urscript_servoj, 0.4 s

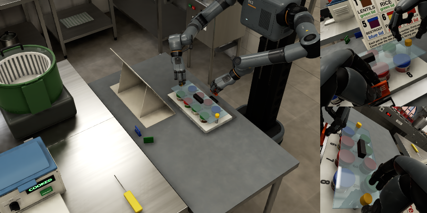R joints 33 32 -30 96 59 -67 -20, 612 -75 105, 3 8 -100, 51 86 8, 41, tips 17 18 123, 26 75 124, 6 75 124, -13 40 66. L joints 79 72 -98 117 -146 30 -79, 507 89 95, 3 -39 -92, -99 8 -7, 0, tips 17 -38 123, 24 -55 125, 6 -54 125, -14 -43 56. Torso joints 731. Base. Camera 1578 1130 1349, -41 -60 -68, -81 58 -3
servoj([0.5754, 0.5504, -0.5261, 1.6733, 1.0359, -1.1680, -0.3431]) # right
rq_move(146) # right
set_thumb([0.017, 0.018, 0.123]) # right
set_index([0.026, 0.075, 0.124]) # right
set_middle([0.006, 0.075, 0.124]) # right
set_ring([-0.013, 0.040, 0.066]) # right
servoj([1.3701, 1.2497, -1.7178, 2.0469, -2.5453, 0.5252, -1.3769]) # left
rq_move(255) # left
set_thumb([0.017, -0.038, 0.123]) # left
set_index([0.024, -0.055, 0.125]) # left
set_middle([0.006, -0.054, 0.125]) # left
set_ring([-0.014, -0.043, 0.056]) # left
set_torso([0.731])
set_base([0.000, 0.000, 0.0000])

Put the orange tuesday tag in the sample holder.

servoj([0.5334, 0.6812, -0.4245, 1.8033, 1.1729, -1.2907, -0.4098]) # right
rq_move(147) # right
set_middle([0.006, 0.076, 0.125]) # right
set_thumb([0.018, -0.054, 0.118]) # left
set_index([0.023, -0.046, 0.121]) # left
set_middle([0.006, -0.047, 0.121]) # left
